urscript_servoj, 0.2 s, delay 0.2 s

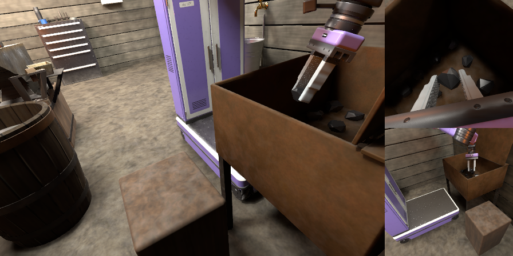R joints 83 79 -119 130 61 -98 -4, 555 -208 194, -20 -32 -93, -85 53 0, 42. Torso joints 237. Camera 852 -635 406, -79 32 -51, 45 88 -13
servoj([1.4505, 1.3813, -2.0753, 2.2774, 1.0572, -1.7161, -0.0729])
rq_move(159)
set_torso([0.237])

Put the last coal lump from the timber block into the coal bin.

servoj([1.4289, 1.2672, -2.2179, 2.1201, 0.8980, -1.6148, -0.0983])
rq_move(181)
